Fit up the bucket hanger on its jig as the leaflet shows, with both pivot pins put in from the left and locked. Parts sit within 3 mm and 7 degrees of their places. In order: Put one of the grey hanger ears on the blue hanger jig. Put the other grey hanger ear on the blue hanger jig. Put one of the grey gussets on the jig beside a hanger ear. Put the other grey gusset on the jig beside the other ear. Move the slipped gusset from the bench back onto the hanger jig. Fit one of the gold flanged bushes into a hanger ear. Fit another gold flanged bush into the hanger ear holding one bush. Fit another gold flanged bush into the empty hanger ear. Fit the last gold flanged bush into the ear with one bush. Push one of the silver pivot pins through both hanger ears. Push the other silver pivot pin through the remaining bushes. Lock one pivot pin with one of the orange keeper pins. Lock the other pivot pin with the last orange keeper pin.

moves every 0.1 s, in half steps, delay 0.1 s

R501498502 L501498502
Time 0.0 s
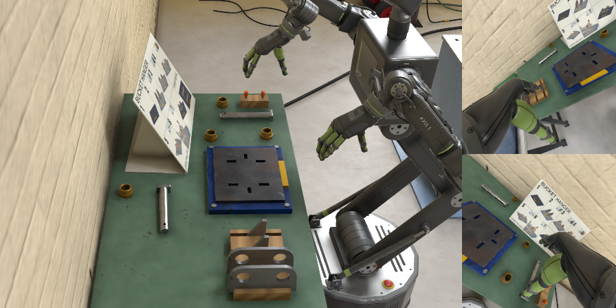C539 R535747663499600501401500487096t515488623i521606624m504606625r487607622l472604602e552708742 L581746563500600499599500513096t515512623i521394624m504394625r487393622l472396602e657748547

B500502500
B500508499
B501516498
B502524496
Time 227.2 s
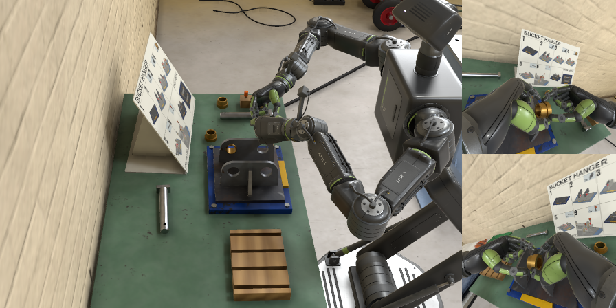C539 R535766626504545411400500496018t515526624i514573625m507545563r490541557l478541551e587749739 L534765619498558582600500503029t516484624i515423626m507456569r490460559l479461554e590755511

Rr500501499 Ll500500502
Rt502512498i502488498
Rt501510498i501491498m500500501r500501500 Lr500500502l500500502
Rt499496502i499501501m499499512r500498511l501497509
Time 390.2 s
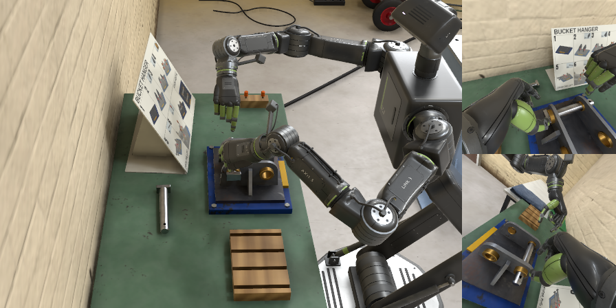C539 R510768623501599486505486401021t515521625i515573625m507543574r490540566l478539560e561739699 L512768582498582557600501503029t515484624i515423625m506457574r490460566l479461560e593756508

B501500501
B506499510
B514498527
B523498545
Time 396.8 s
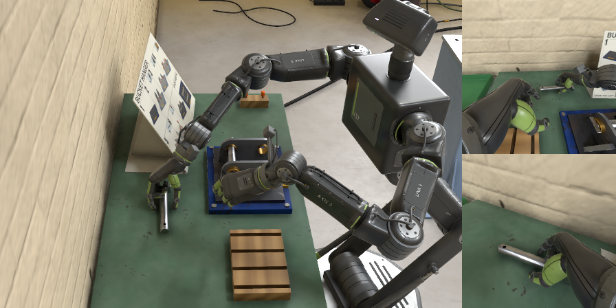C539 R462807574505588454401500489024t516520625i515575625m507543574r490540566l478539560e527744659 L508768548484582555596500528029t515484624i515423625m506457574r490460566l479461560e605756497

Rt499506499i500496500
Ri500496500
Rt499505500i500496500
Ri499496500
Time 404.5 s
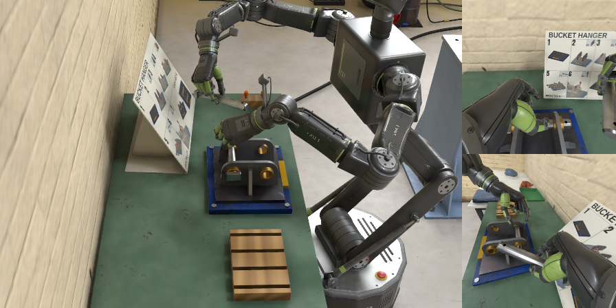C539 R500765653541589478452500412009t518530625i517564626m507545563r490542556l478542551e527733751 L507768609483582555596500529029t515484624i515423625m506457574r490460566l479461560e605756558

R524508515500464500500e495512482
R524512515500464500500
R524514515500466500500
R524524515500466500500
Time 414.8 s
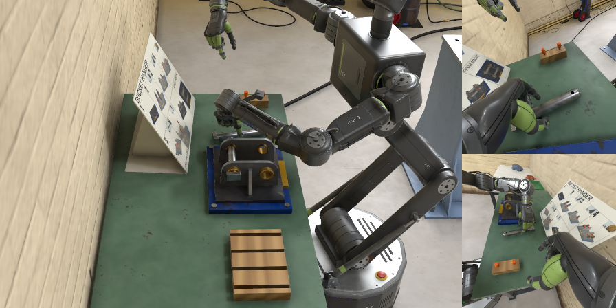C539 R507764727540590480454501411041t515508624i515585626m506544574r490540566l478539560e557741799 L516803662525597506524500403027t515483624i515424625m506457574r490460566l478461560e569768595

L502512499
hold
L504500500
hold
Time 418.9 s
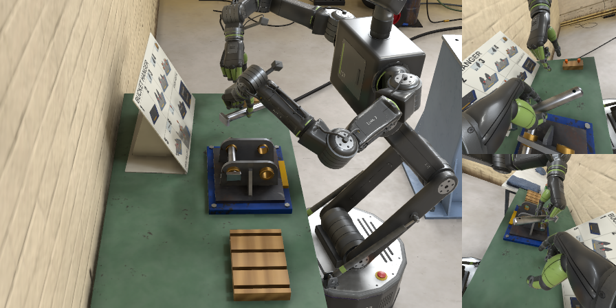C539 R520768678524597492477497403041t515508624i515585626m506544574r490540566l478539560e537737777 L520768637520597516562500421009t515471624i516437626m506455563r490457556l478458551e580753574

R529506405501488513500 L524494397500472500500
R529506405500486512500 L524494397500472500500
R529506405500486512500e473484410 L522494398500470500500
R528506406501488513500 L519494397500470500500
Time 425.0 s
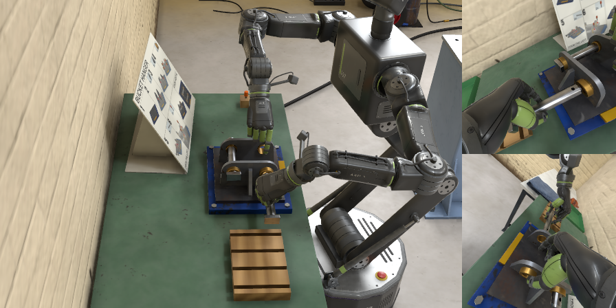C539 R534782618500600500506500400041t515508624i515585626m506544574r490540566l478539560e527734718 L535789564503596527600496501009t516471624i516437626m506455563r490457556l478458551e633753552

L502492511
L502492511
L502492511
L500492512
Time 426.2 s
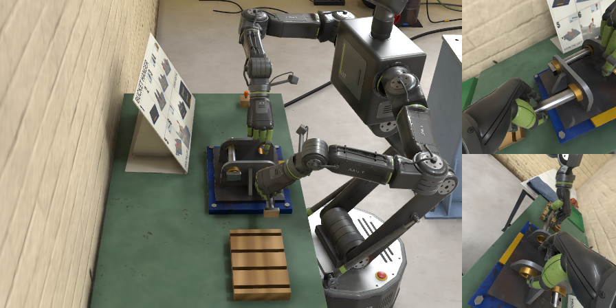C539 R534782618500600500506500400041t515508624i515585626m506544574r490540566l478539560e527734718 L535789570503596527600496502009t516471624i516437626m506455563r490457556l478458551e634753552

L501492513
L501492513
L501492513
L501492513
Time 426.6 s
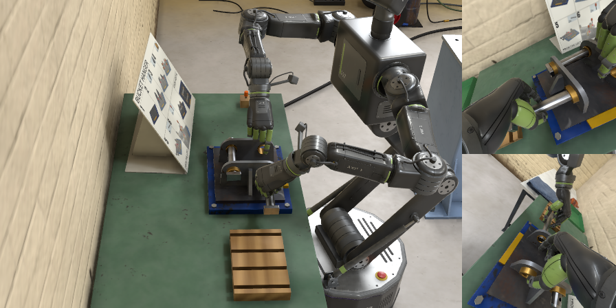C539 R534782618500600500506500400041t515508624i515585626m506544574r490540566l478539560e527734718 L535789572504596526600496503009t516471624i516437626m506455563r490457556l478458551e633753552

L503492512
L502492511498498501500
L502492506
hold
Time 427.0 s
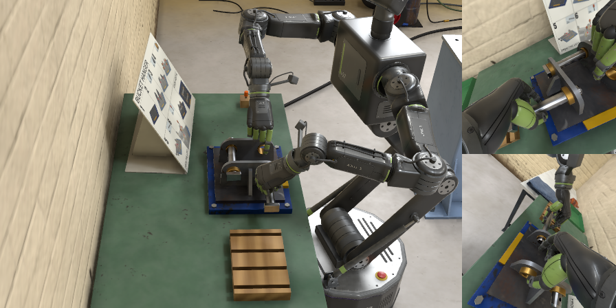C539 R534782618500600500506500400041t515508624i515585626m506544574r490540566l478539560e527734718 L535789574503597526600496503009t516471624i516437626m506455563r490457556l478458551e633753552

hold
hold
L502492511
L501492521
L501492528
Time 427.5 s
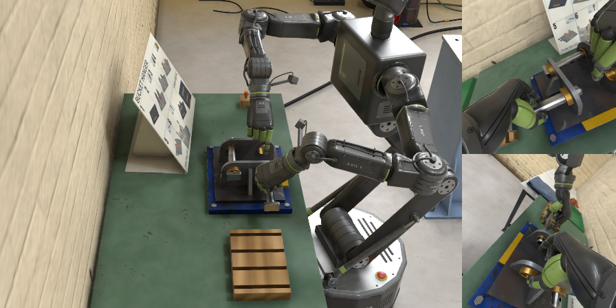C539 R534782618500600500506500400041t515508624i515585626m506544574r490540566l478539560e527734718 L536789576503597526600496504009t516471624i516437626m506455563r490457556l478458551e633753552

L502492532
L501492535501498502500
L501492535
L502492532
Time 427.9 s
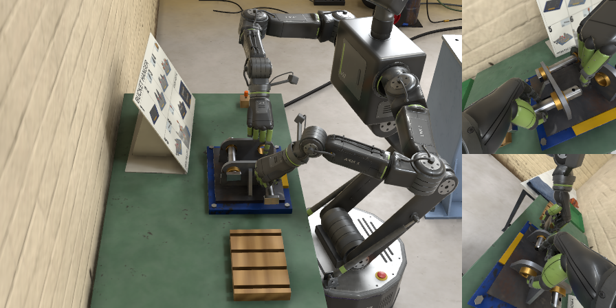C539 R534782618500600500506500400041t515508624i515585626m506544574r490540566l478539560e527734718 L535788582502597526600497505009t516471624i516437626m506455563r490457556l478458551e632754552

R503498501 L501492528
R504498500503502501500 L501492521
R503498498507500500500 L501492516
R503498498 L503494508
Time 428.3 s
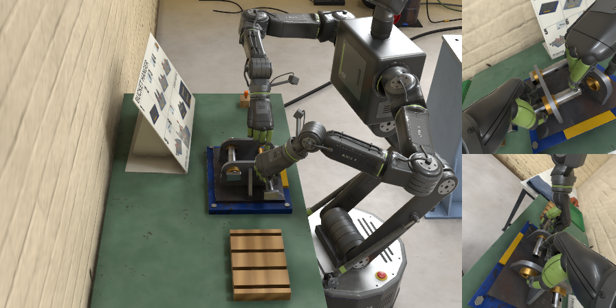C539 R534782618500600501505501400041t515508624i515585626m506544574r490540566l478539560e527734718 L535788587502597526600496505009t516471624i516437626m506455563r490457556l478458551e631754552

L501494502
L503494501
hold
hold
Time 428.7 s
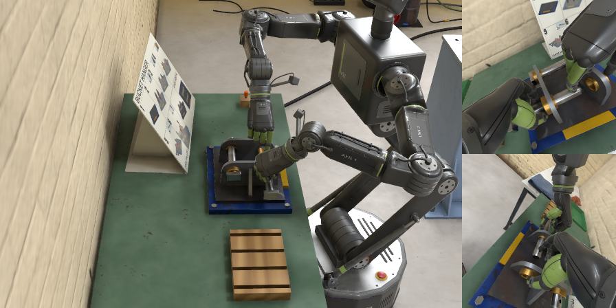C539 R534783618500600503506503400042t515508624i515586626m506544574r490540566l478539560e528734716 L535789587502597526600497505009t516471624i516437626m506455563r490457556l478458551e631754552

L501494502
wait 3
Rt501501500
hold
Rt500502500
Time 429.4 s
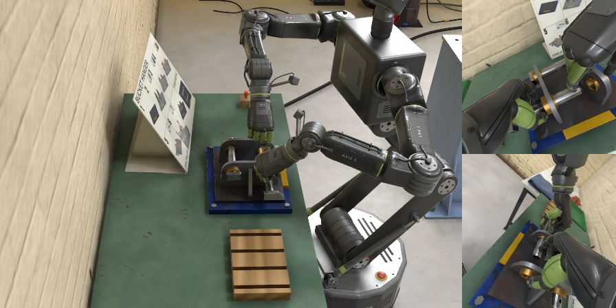C539 R534783618500600503506503400041t515508624i515586626m506544574r490540566l478539560e528734716 L535789587502597526600497505009t516471624i516437626m506455563r490457556l478458551e631754552

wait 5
L502496503t502484495i502516495
Lt500494499i500505499
Lt500501500i500499500
Lt500503500i500497500
Ri500499500 Lt501505500i501496500
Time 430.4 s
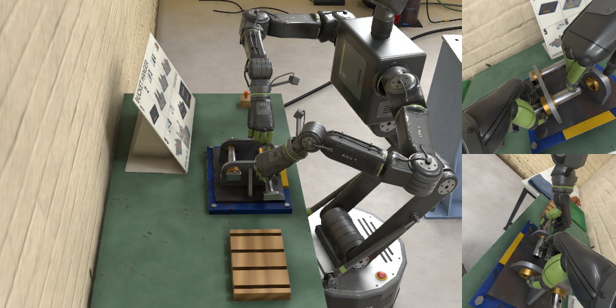C539 R534782618500600503506503400041t515508624i515586625m506544574r490540566l478539560e528734716 L535789588502597526600497505012t516472625i516435626m506455563r490457556l478458551e631754552

Lt500517500i500484499m500500502r500502504l500502504
Lt500520499i500478498m500500506r500501503l500501503
Lt499513499r500502507l501502505
Lt499504500i499495500m500500506r500501504
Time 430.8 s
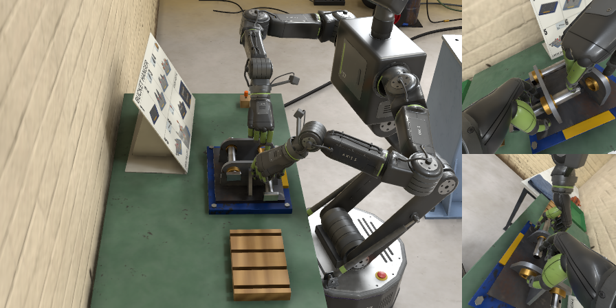C539 R534782618500600503506503400041t515509624i515586625m506544574r490540566l478539560e528734716 L535788588502597526600497505038t516489624i516417625m506456567r490458559l478460554e631754552

Ri500498500 Li499502501m500501505r500500504l500500502
Lm500501505r500500502l500500502
Li500502500r500500502l501501502
L501498502l501501503
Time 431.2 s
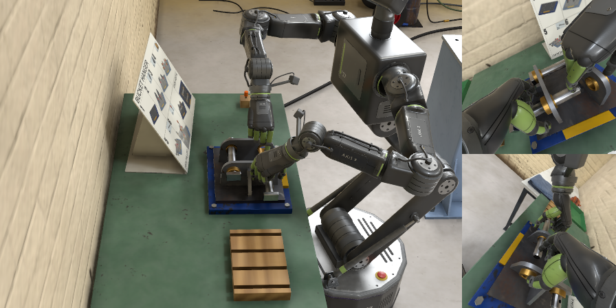C539 R534782618500600503506503400041t515509624i515586625m506544574r490540566l478539560e528734716 L535789588502597526600497505039t515490625i515416625m506457573r490459564l478460557e631754552

Rt500500501i500498500 L501498494503500501500r500500502
Rt500500501 L502498484507500500500r500501501
Rt500500499 L503498475511500502500r500501501
Rt500500499 L502498473514500503500
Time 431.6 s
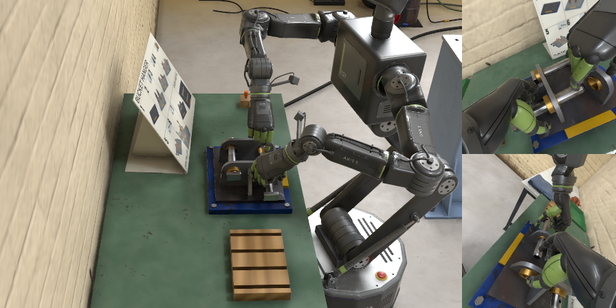C539 R534782618500600502506502400041t515508625i515586625m506544574r490540566l478539560e528734716 L536789585502595530600497504038t515490625i515417625m506457574r490459566l479461559e632754552

L502498470514500503500
Ri501498500 L502500470514500503500
L502500470514500503500
L502498470513502501500
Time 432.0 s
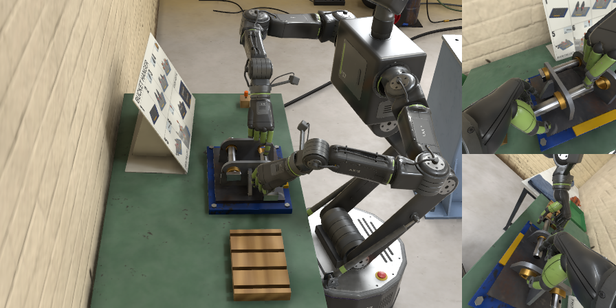C539 R534782618500600503506503400041t515508624i515585625m506544574r490540566l478539560e528734716 L536789579500592540600498504038t515490625i515417625m506457574r490460566l479461559e635754552

Ri500498500 L502498470514502500500
L503500472516500502500
L502500470514500503500
L502498470514500503500
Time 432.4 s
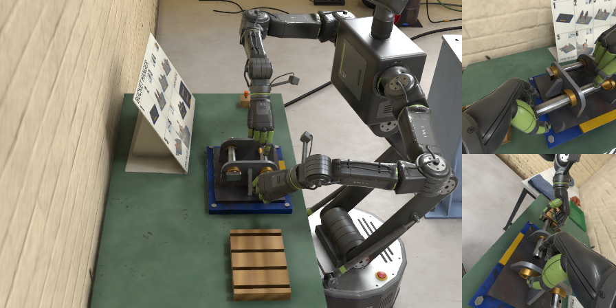C539 R534782618500600503506503400041t515508624i515585625m506544574r490540566l478539560e528734716 L536789572499586550600499503038t515490625i515417625m506457574r490460566l479461559e636755552

L502500477513500501500
L501500483510500501500
L502496492
L502496499
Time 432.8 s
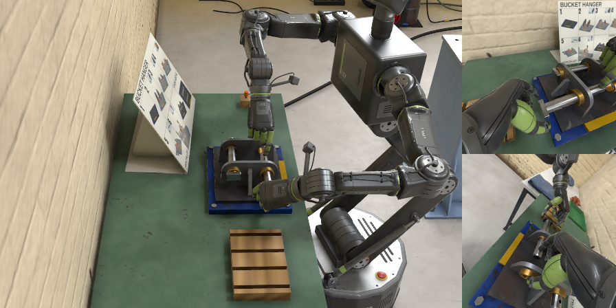C539 R534782618500600503506503400041t515508624i515585625m506544574r490540566l478539560e528734716 L536789567498582558600500503038t515490625i515417625m506457574r490460566l479461559e635756552

hold
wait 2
Ri500498501
hold
L502500503
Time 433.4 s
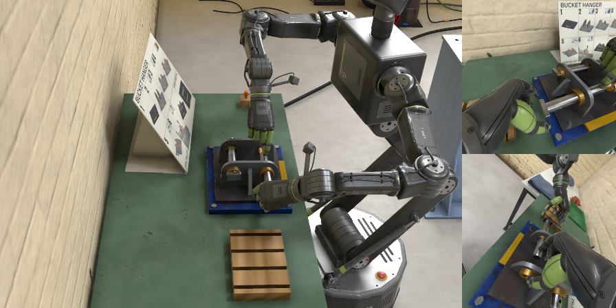C539 R534782618500600503506503400041t515508624i515585626m506544574r490540566l478539560e528734716 L536789567498582557600500503038t515490625i515417625m506457574r490460566l479461559e635756552

Ri500499500
L501498502
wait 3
Ri500499499
hold
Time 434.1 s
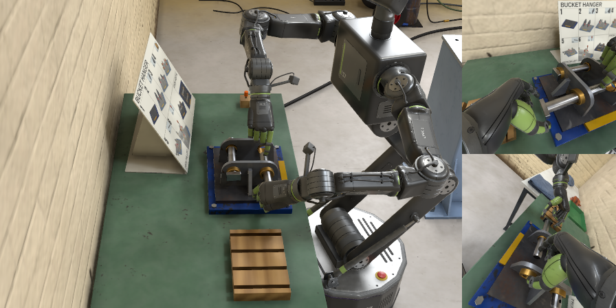C539 R534782618500600503506503400041t515508624i515585626m506544574r490540566l478539560e528734716 L536789567498582557600500503038t515490625i515417625m506457574r490460566l479461559e635756552

hold
Ri500499500
hold
hold
hold
hold
Ri500499501
hold
hold
Ri500499500
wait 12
Ri500500499
hold
hold
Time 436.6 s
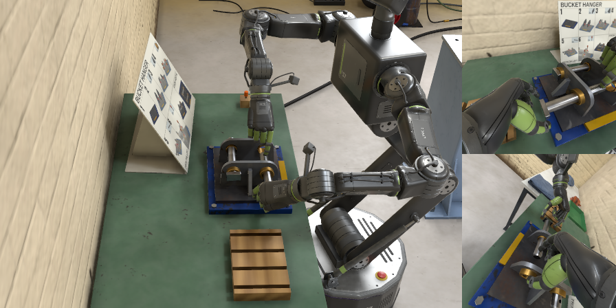C539 R534782618500600503506503400041t515508624i515585625m506544574r490540566l478539560e528734716 L536789567498582557600500503038t515490625i515417625m506457574r490460566l479461559e635756552

Ri500499500
Ri500499501
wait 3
L504498507
L509498511
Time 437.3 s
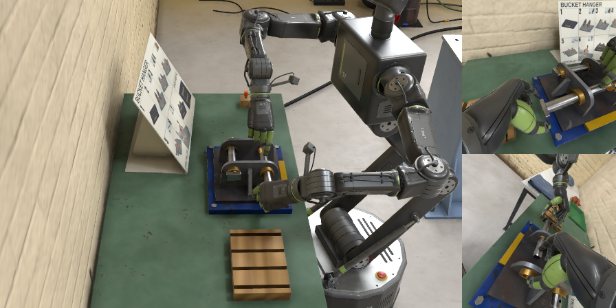C539 R534782618500600503506503400041t515508624i515585625m506544574r490540566l478539560e528734716 L536789567498582557600500503038t515490625i515417625m506457574r490460566l479461559e635756552

L508498509
hold
hold
Lt500496500i500505500
hold
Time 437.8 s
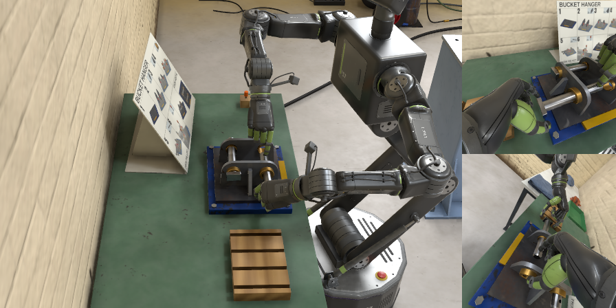C539 R534782618500600503506503400041t515508624i515585625m506544574r490540566l478539560e528734716 L537790568498582557600500503038t515490625i515417625m506457574r490460566l479461559e637756552

Lt500496500i500505500
Lt500497500i500505500
Lt500497500i500505500
Lt500496500i500505500
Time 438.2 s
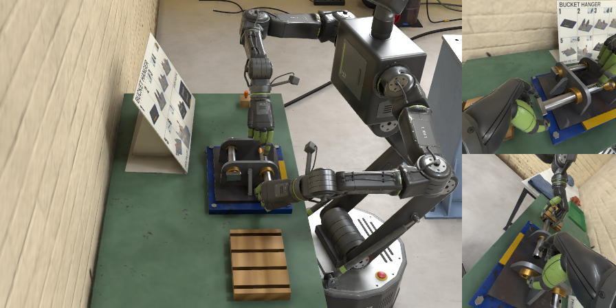C539 R534782618500600503506503400041t515508624i515585625m506544574r490540566l478539560e528734716 L537790568498582557600500503031t515486625i515423625m506457574r490460566l479461559e637756552

Lt500496500i500505500
Lt500495500i500500501
Lt500495500i500499500
Lt501494499i501507499
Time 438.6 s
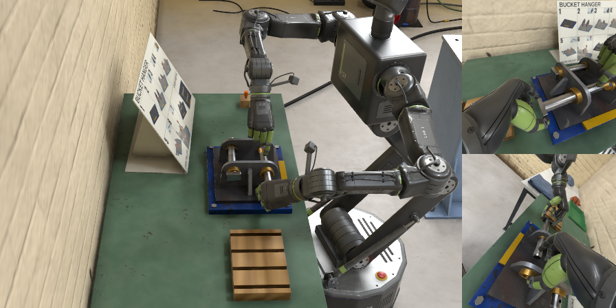C539 R534782618500600503506503400041t515508624i515585625m506544574r490540566l478539560e528734716 L537790568498582557600500503025t515482625i515426626m506457574r490460566l479461559e637756552

Lt501485496i502520495m500500497r500500498l500499498
Lt502475493i504530491r500500497l501500497
Lt502472492i504530490m500500497r500500497l501500497
Lt502470491i504530490m500500497r500500497l501500497
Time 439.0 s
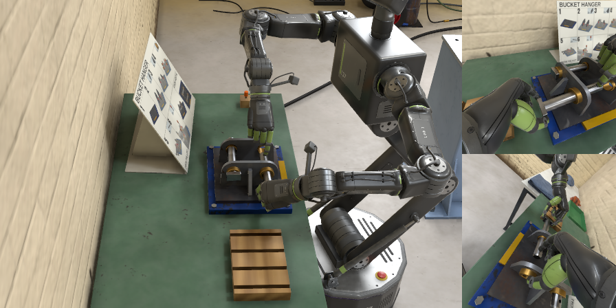C539 R534782618500600503506503400041t515508624i515585625m506544574r490540566l478539560e528734716 L537790568498582557600500503022t515480624i515429625m506457572r490460564l479461557e637756552

Lm500500497r500500497
Lm500500497r500500497l500500498
Lm500500497r500500497l500500498
hold
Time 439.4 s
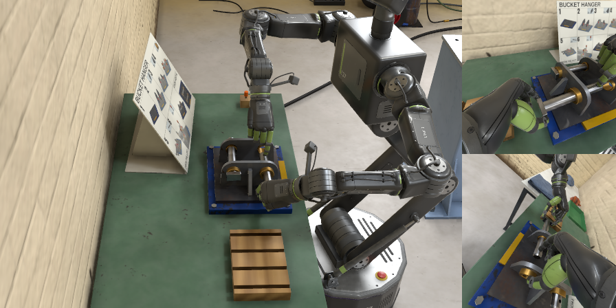C539 R534782618500600503506503400041t515508624i515585625m506544574r490540566l478539560e528734716 L537790568498582557600500503022t515479624i514429625m507456568r490460560l479461554e637756552

Lm500500497r500499497l500499498
L499494503
L498492504
L497490507m500499498r499499499l500499499
L498488508
